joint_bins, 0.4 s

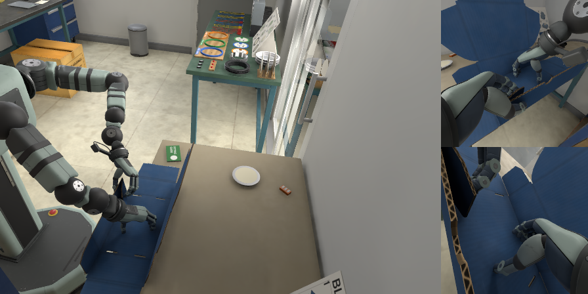R joints 118 -5 -17 77 -37 -4 -18, 629 -153 834, 2 1 -100, 82 58 2, 69, tips 12 -5 104, 17 76 105, 4 78 105, -11 76 102. L joints 83 28 89 100 31 25 -23, 538 -73 877, -5 -70 -71, -100 7 0, 19, tips 13 -23 103, 17 -57 104, 3 -53 104, -10 -54 102. Torso joints 655. Base. Camera 928 -665 1628, -10 77 -62, 98 20 9

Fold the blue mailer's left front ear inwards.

128 128 128 128 128 128 128 154 128 133 128 128 127 128 128 127 128 128 128 128 129 129 128 125 128 124 127 89 128 130 128 128 126 128 128 126 128 128 126 128 128 128 128 128
